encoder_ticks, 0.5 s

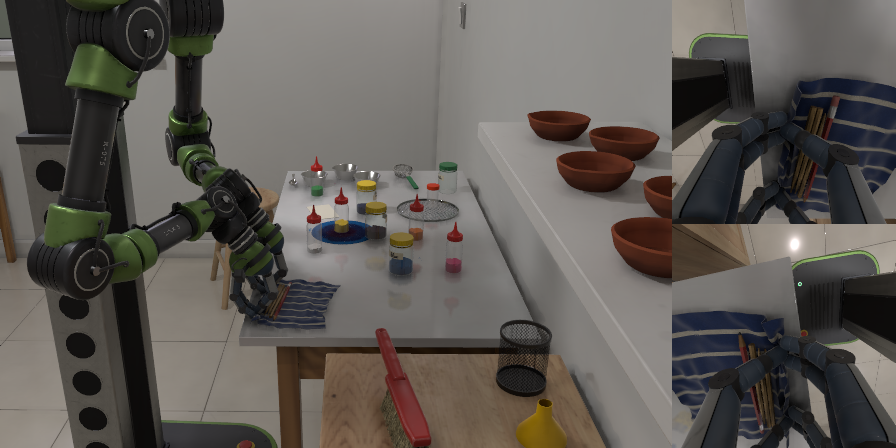R joints -63 -30 123 -37 -77 -111, 237 -57 14, 1 0 -100, -100 5 -1, 0, tips 0 -5 142, 12 5 144, -12 6 144. L joints -61 -30 123 -35 -73 -117, 242 52 14, 0 0 -100, 100 -5 0, 0, tips 0 5 142, 12 -5 144, -12 -5 144. Torso joints 618. Base. Camera 507 -1347 728, -7 93 -37, 100 7 -1
1331,1704,3449,1622,1174,787,0,0,-5,142,12,5,144,-12,6,144,1355,1707,3449,1652,1221,714,0,0,5,142,12,-5,144,-12,-5,144,618,0,0,2048

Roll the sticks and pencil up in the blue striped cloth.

1363,1714,3462,1655,1165,734,0,0,10,134,12,-7,138,-12,-6,139,1378,1715,3463,1679,1208,678,0,0,-9,134,12,7,139,-12,7,139,618,0,0,2048
